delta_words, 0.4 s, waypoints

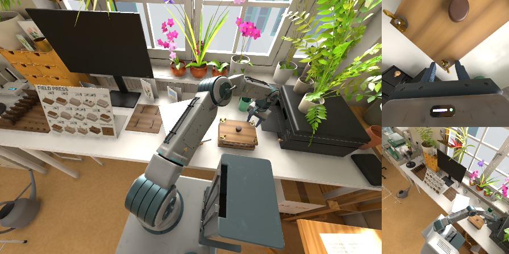R 370 686 558, 0 100 0, -69 0 72, 47. Base. Head -80 53. Camera 773, 0 80 61, 100 0 0

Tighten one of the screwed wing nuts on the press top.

R up 1 tipaway 0 close 34 B500500500
